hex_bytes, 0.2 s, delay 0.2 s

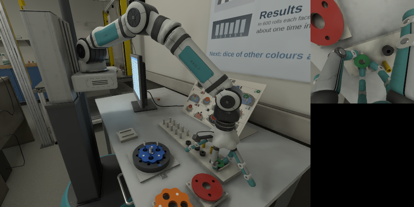R 226 402 409, 0 100 0, 70 0 72, 40, tips 0 -28 147, 113 -37 129, 17 23 147, -16 23 147, -113 -37 129. Base. Camera 436, -1 37 93, 100 3 0

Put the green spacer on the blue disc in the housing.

8008007A7800800800DB58008767E17CC80C8277EA7E67E18457AC7E281A807817800800800
